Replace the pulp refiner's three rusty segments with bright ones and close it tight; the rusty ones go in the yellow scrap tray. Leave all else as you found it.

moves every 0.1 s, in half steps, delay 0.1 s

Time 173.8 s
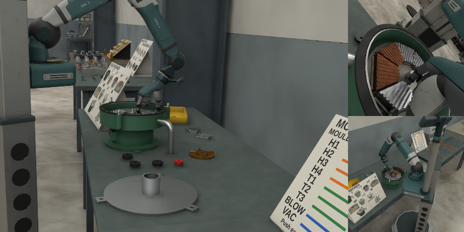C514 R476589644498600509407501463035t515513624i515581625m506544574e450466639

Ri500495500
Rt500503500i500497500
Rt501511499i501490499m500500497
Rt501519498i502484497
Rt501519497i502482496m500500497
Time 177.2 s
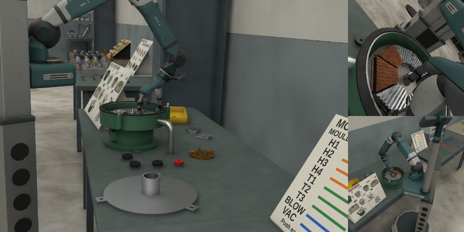C514 R477585643498600509407501464032t516514624i516579626m506543572e449464638

R502482500
R500492500
hold
hold
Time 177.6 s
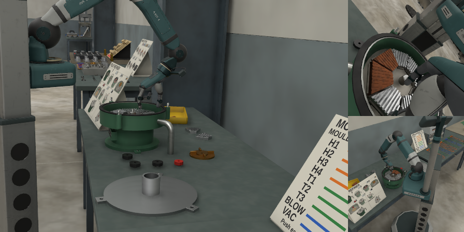C514 R478581643498600509407502464040t515509624i515585626m506543574e447461638

hold
R500484498
R499466492504498500500
R496452468513492494500
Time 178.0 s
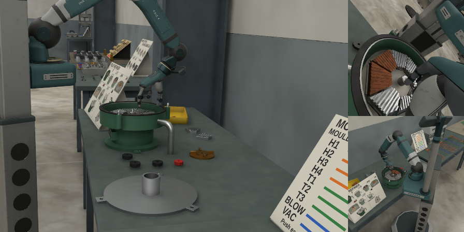C514 R478579643498600509407501464040t515509624i515585626m506543574e446461638

R493450440525486487500
R485466409536478478500
R481486385541470469500
R480498378536466464500
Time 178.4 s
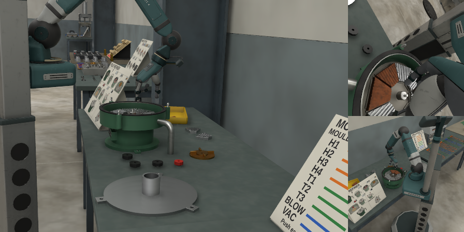C514 R476571629507595530413520455040t515509624i515585626m506543574e437450628

R482498379530462460500
R486498385519460459500
R491500386509458459500
R495502388501456460500
